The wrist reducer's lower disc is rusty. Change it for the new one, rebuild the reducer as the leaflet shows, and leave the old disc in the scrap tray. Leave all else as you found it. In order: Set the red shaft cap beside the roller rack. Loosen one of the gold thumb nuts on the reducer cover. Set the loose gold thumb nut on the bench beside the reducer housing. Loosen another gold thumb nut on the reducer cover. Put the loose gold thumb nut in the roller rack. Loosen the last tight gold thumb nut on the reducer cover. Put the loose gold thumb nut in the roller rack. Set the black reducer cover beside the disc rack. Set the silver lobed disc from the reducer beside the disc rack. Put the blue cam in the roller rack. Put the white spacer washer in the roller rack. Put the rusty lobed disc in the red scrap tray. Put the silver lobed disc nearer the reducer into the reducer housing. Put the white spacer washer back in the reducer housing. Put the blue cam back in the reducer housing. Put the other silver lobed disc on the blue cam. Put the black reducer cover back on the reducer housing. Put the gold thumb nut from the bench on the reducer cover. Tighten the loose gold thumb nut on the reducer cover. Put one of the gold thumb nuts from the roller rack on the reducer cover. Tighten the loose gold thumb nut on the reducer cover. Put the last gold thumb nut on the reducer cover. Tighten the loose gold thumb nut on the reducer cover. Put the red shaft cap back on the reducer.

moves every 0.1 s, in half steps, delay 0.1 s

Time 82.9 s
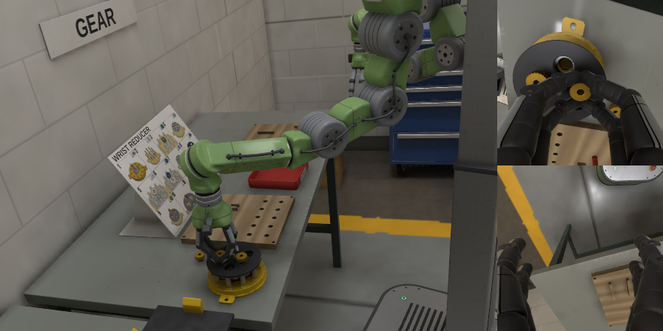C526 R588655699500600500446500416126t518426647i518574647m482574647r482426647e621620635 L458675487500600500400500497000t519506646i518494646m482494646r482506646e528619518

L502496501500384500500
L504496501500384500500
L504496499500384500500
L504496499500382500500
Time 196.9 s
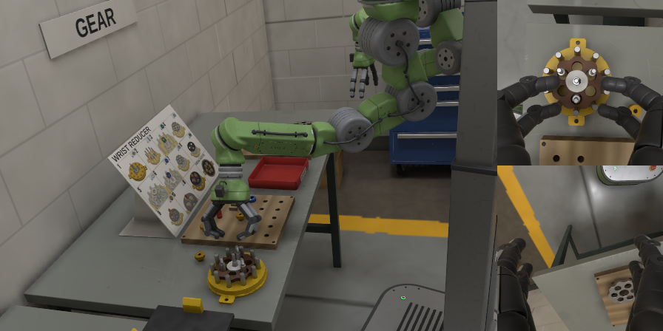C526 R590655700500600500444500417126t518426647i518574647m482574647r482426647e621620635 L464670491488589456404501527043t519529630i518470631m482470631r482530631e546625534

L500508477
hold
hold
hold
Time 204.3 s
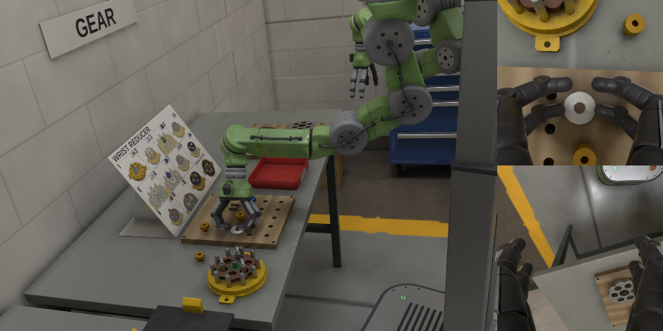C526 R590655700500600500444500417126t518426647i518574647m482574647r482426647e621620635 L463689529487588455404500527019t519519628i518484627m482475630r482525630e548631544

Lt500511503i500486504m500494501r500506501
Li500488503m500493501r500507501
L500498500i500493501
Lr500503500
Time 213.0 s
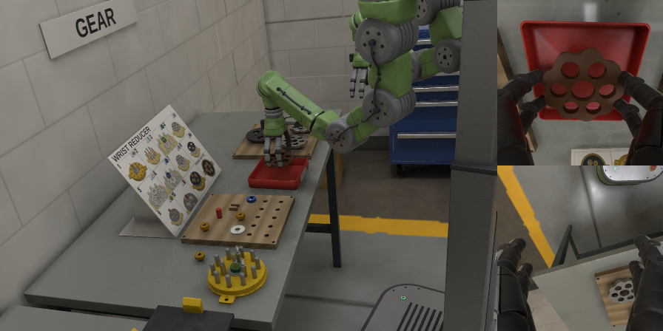C526 R590655700500600500444500417126t518426647i518574647m482574647r482426647e621620635 L500677617500600500466500406087t519552647i518449647m482449647r482552647e550640563

hold
hold
L499496498
hold
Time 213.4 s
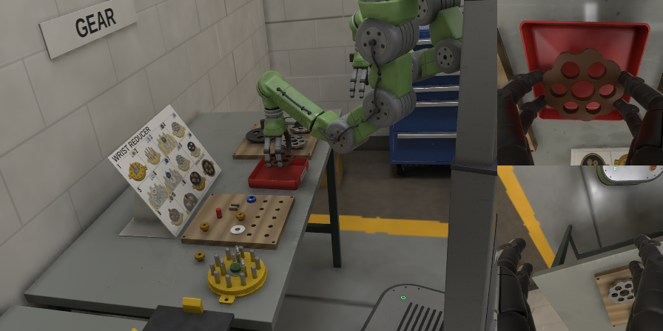C526 R590655700500600500444500417126t518426647i518574647m482574647r482426647e621620635 L500677617500600500466500406087t519552647i518449647m482449647r482552647e550640563

L501496496
hold
hold
L496512501
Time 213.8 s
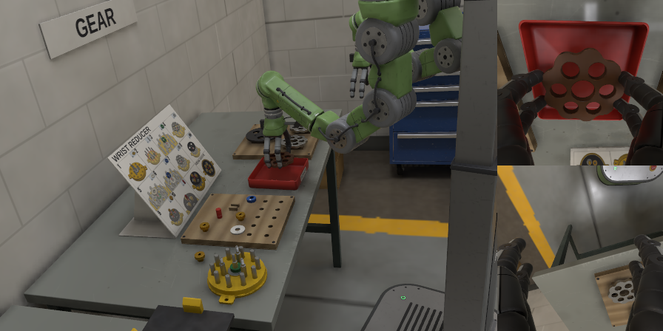C526 R590655700500600500444500417126t518426647i518574647m482574647r482426647e621620635 L500677616500600500466500406087t519552647i518449647m482449647r482552647e550640563

L491528502500498500500
L491538502
L496542501
L501540498
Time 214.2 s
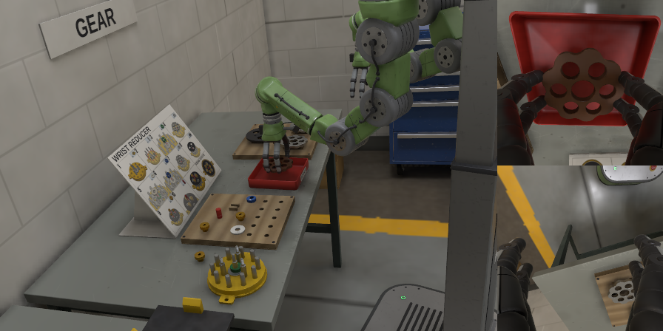C526 R590655700500600500444500417126t518426647i518574647m482574647r482426647e621620635 L498683617501600500467500406087t519552647i518449647m482449647r482552647e550642564

L502534499501500502500
L502524499
L502514499
hold
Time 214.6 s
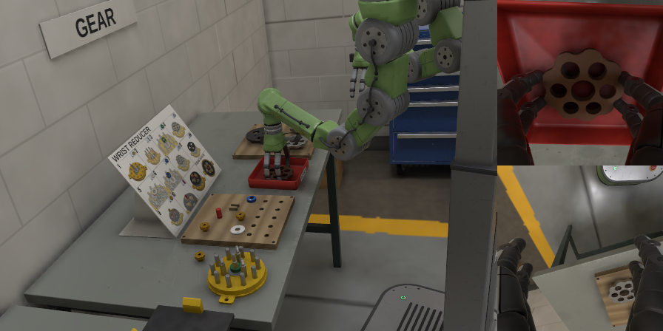C526 R590655700500600500444500417126t518426647i518574647m482574647r482426647e621620635 L498692617500600500467500406087t519552647i518449647m482449647r482552647e551645563

hold
hold
L501498498
hold
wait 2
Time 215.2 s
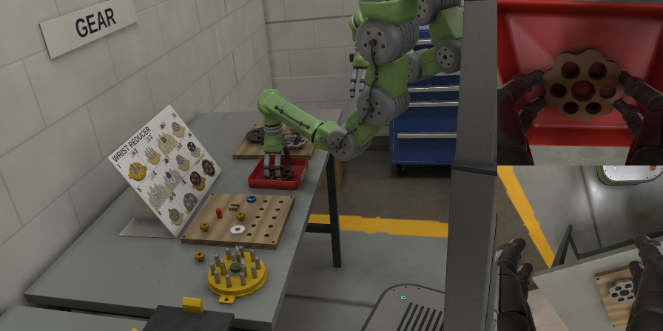C526 R590655700500600500444500417126t518426647i518574647m482574647r482426647e621620635 L498692617500600500467500406087t519552647i518449647m482449647r482552647e551645563

L501496498
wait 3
L502498499t499493500i500514500m500513500r500484500
Lt500498500i500504500m500504500r500495500
Lt500501500i500499500m500499500r500501500
Lt500501500i500499500m500499500r500501500
L501498498t500502500i500498500m500498500r500502500
Lt500502500i500498500m500498500r500502500
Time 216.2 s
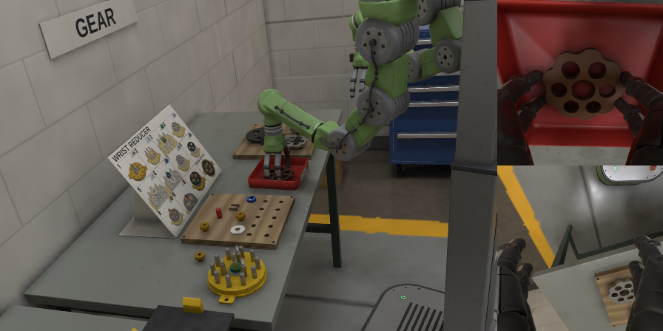C526 R590655700500600500444500417126t518426647i518574647m482574647r482426647e621620635 L498692617500600500467500406092t519555647i518447647m482447647r482555646e551645563

Lt500506500i500493500m500494500r500506500
Lm500494500
Lr500504500
hold
hold
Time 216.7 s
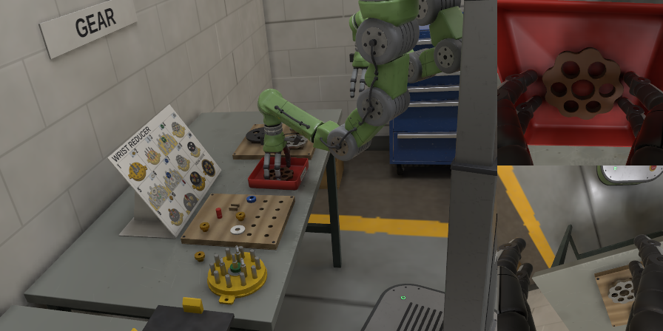C526 R590655700500600500444500417126t518426647i518574647m482574647r482426647e621620635 L498692617500600500467500406104t519560647i518440647m482441647r482560647e551645563

hold
Lm500499500
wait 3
L501492498i500499500m500499500r500501500
L502482499
L503462497
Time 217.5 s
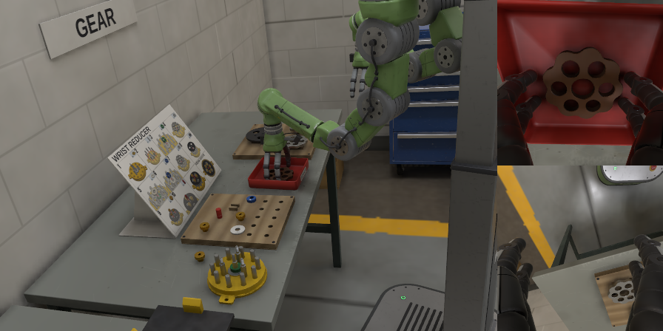C526 R590655700500600500444500417126t518426647i518574647m482574647r482426647e621620635 L498690617500600500467500406105t519560647i518440647m482440647r482561647e551645563

L501444496i500499500
L501434498
L500434500
L501440498
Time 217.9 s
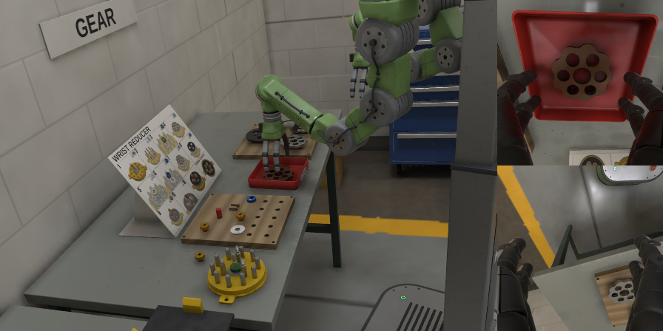C526 R590655700500600500444500417126t518426647i518574647m482574647r482426647e621620635 L498678617499600501467501406105t519560647i518439647m482439647r482561647e550642564

L501450498
L502470499
hold
Le500482500
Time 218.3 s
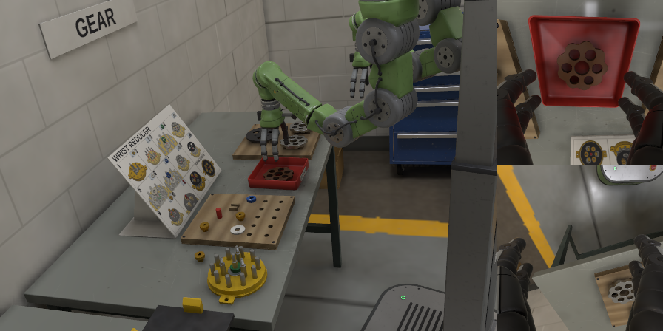C526 R590655700500600500444500417126t518426647i518574647m482574647r482426647e621620635 L498670617500600501467500406105t519560647i518439647m482439647r482561647e549635565

Le500482500
Le500486500
L501498498
hold
B500500499
B500500489
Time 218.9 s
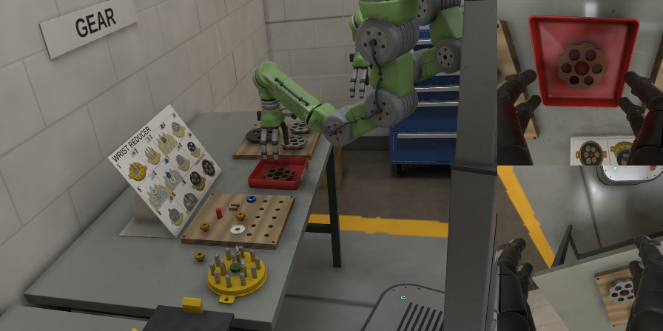C526 R590655700500600500444500417126t518426647i518574647m482574647r482426647e621620635 L498670617500600500467500406105t519560647i518439647m482439647r482561647e549635565

B500500472
B500500456
B501500446
B501500443
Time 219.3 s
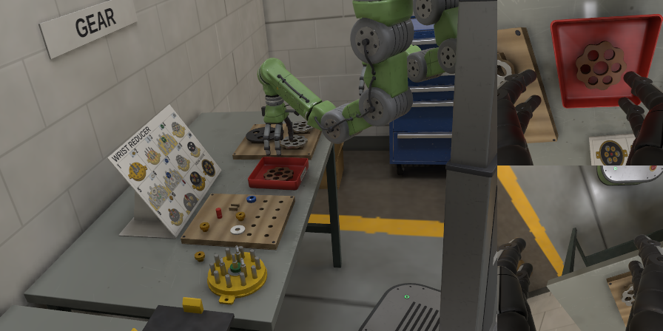C526 R606655702500600500435500424126t518426647i518574647m482574647r482426647e629620634 L505670631500600500456500410105t519560647i518439647m482439647r482561647e548635573

B501500450
B500500464
B500500483
hold
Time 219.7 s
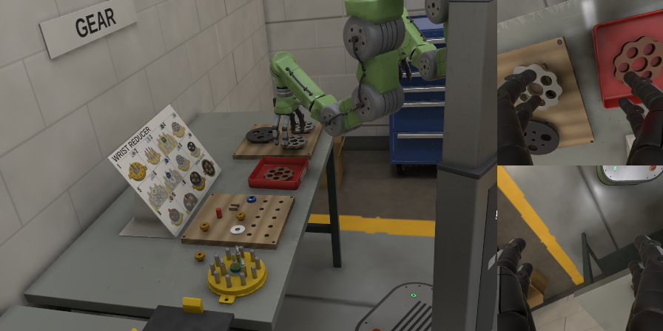C526 R621655703500600500427500432126t518426647i518574647m482574647r482426647e636620632 L512670644500600500446500416106t519560647i518439647m482439647r482561647e549635581

hold
hold
hold
hold
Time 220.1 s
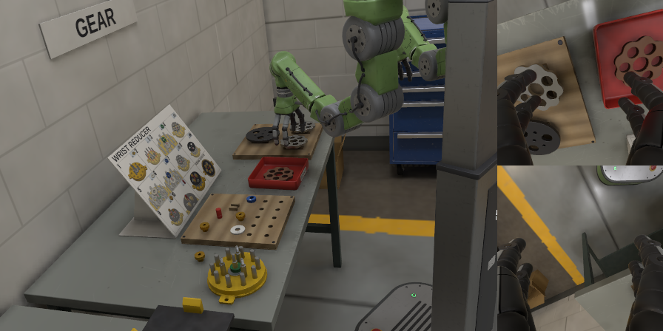C526 R620655703500600500427500432126t518426647i518574647m482574647r482426647e636620632 L512670643500600500446500416106t519560647i518439647m482439647r482561647e549635581

L505500518500482500500
L507502542500462500500e491492536
L510506568500442500500e488482552
L511510586500426500500
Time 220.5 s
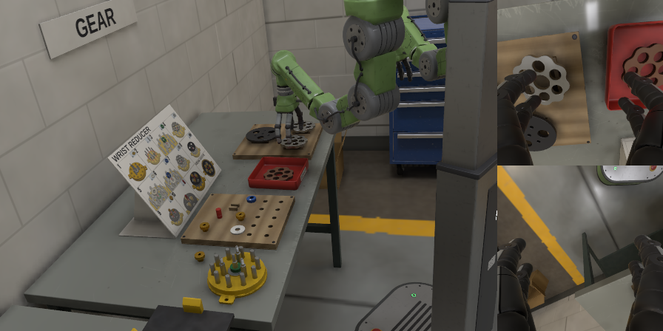C526 R620655703500600500427500432126t518426647i518574647m482574647r482426647e636620632 L513670650500600500464500407106t519560647i518439647m482439647r482561647e548634585

L511518580502428500500
L510520562504444500500
L507514532504468500500
hold
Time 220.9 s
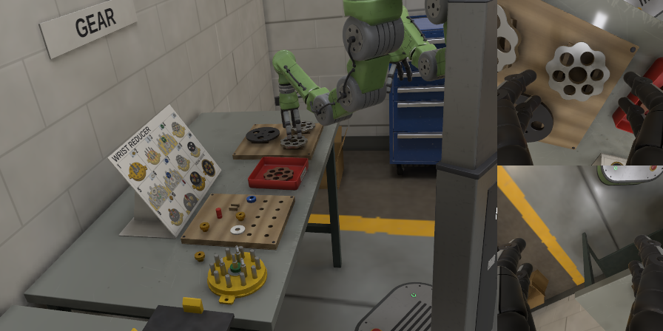C526 R620655703500600500427500432126t518426647i518574647m482574647r482426647e636620632 L515675666500600499510499400106t519560647i518439647m482439647r482561647e546632598

L502498496
hold
hold
hold
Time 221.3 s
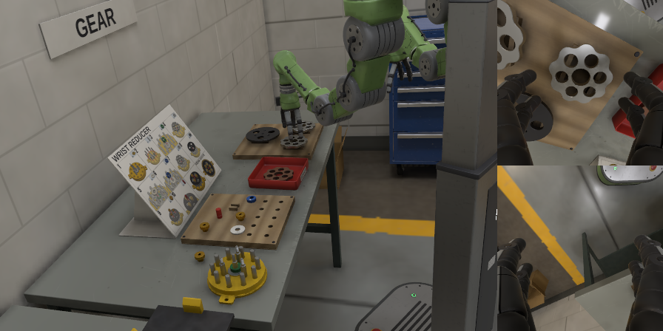C526 R620655703500600500427500432126t518426647i518574647m482574647r482426647e636620632 L515675666500600500512500401106t519560647i518439647m482439647r482561647e546633598

L500516500
L502532500500498500500
L502538498
L500538496
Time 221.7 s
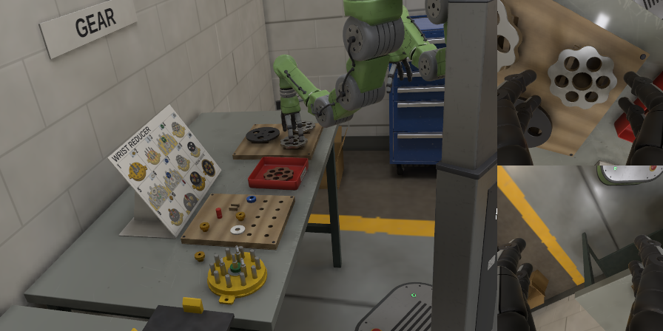C526 R620655703500600500427500432126t518426647i518574647m482574647r482426647e636620632 L516681667500600500513500401106t519560647i518439647m482439647r482561647e546635598

L500528496
L500518498
hold
hold
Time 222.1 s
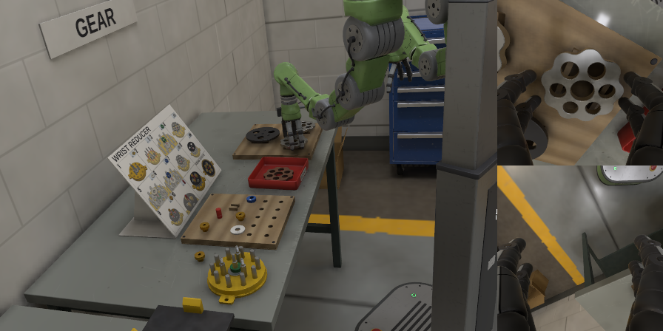C526 R620655703500600500427500432126t518426647i518574647m482574647r482426647e636620632 L515685667500600500513500401106t519560647i518439647m482439647r482561647e546636597

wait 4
L500498496
hold
hold
hold
Lt499495500i500505500m500505500r500495500
Lt499489500i500511500m500510500r500489500
Lt500489500i500511500m500511500r500488500
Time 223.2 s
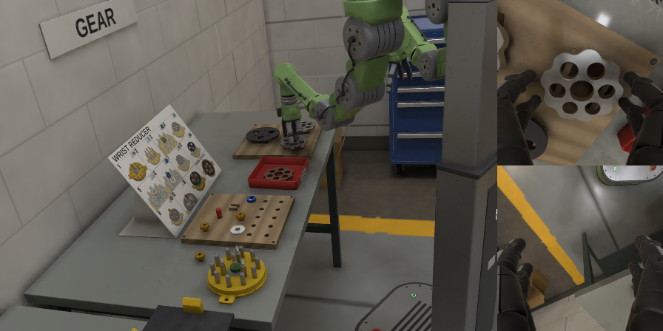C526 R620655703500600500427500432126t518426647i518574647m482574647r482426647e636620632 L515685666500600500513500401104t519560647i518440647m482440647r482560647e546636597

Lt500492500i500511500m500511500r500488500
Lt500504500i500503500m500503500r500498500
Lt500498501i500512501m500511501r500489501
Lt500491501i500520500m500519500r500481500
Lt500488500i500522499m500522499r500477499
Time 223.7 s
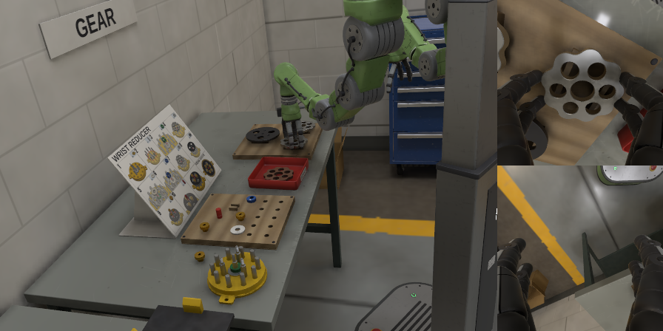C526 R620655703500600500427500432126t518426647i518574647m482574647r482426647e636620632 L515685667500600500513500401090t518553647i518448647m482448647r482552647e546636597

Li500521499
Lm500520499r500477499
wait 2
L502488496
L502476496
L500452498
